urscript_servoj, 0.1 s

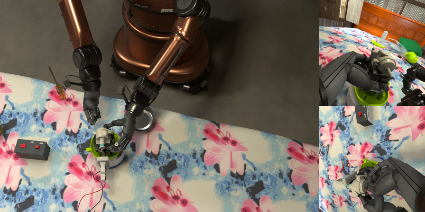R joints 13 81 30 58 86 -19 17, 747 -51 173, 81 55 -19, 0 -33 -94, 0, tips 15 31 90, 16 45 92, 5 37 56, -8 35 50. L joints 10 103 35 34 -31 -20 44, 773 -5 138, 55 -76 -35, -81 -59 -1, 58, tips 12 -1 104, 17 -72 105, 3 -72 105, -11 -75 103. Torso joints 7. Camera 1172 264 1273, -44 -11 -89, -25 97 1
servoj([0.2265, 1.4216, 0.5318, 1.0138, 1.4959, -0.3251, 0.3003]) # right
rq_move(255) # right
set_thumb([0.015, 0.031, 0.090]) # right
set_index([0.016, 0.045, 0.092]) # right
set_middle([0.005, 0.037, 0.056]) # right
set_ring([-0.008, 0.035, 0.050]) # right
servoj([0.1728, 1.8027, 0.6048, 0.5860, -0.5359, -0.3503, 0.7698]) # left
rq_move(71) # left
set_thumb([0.012, -0.001, 0.104]) # left
set_index([0.017, -0.072, 0.105]) # left
set_middle([0.003, -0.072, 0.105]) # left
set_ring([-0.011, -0.075, 0.103]) # left
set_torso([0.007])

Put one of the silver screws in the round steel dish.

servoj([0.2512, 1.3589, 0.4862, 1.1384, 1.3349, -0.2945, 0.5034]) # right
set_thumb([0.015, 0.034, 0.089]) # right
set_index([0.017, 0.042, 0.091]) # right
servoj([0.1734, 1.8023, 0.6060, 0.5879, -0.5372, -0.3498, 0.7715]) # left
rq_move(43) # left
set_thumb([0.012, 0.005, 0.104]) # left
set_index([0.017, -0.080, 0.105]) # left
set_middle([0.003, -0.080, 0.105]) # left
set_ring([-0.011, -0.083, 0.103]) # left
